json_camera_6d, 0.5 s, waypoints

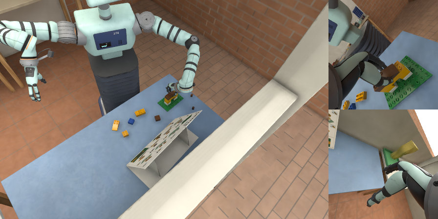R -541 -85 921, -5 55 83, 2 83 -55, 81, tips 13 -10 103, 18 89 104, 3 89 105. L 50 -108 1365, -9 55 83, 68 64 -35, 26, tips 13 -18 105, 17 -57 106, 3 -57 105. Camera 1156, 6 -55 -83
{"right": {"position": [-0.541, -0.085, 0.921], "rotation": [0.998, 0.014, 0.056, 0.019, 0.835, -0.550], "gripper": 0.081, "thumb": [0.013, -0.010, 0.103], "index": [0.018, 0.089, 0.104], "middle": [0.003, 0.089, 0.105]}, "left": {"position": [0.050, -0.108, 1.365], "rotation": [0.725, -0.535, 0.433, 0.683, 0.639, -0.354], "gripper": 0.026, "thumb": [0.013, -0.018, 0.105], "index": [0.017, -0.057, 0.106], "middle": [0.003, -0.057, 0.105]}}

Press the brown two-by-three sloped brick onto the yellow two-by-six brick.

{"right": {"position": [-0.541, -0.085, 0.921], "rotation": [0.998, 0.014, 0.056, 0.019, 0.835, -0.550], "gripper": 0.081, "thumb": [0.013, -0.010, 0.103], "index": [0.018, 0.089, 0.104], "middle": [0.003, 0.089, 0.105]}, "left": {"position": [0.049, -0.107, 1.366], "rotation": [0.725, -0.535, 0.433, 0.683, 0.639, -0.355], "gripper": 0.033, "thumb": [0.013, -0.014, 0.105], "index": [0.017, -0.061, 0.106], "middle": [0.003, -0.060, 0.106]}}
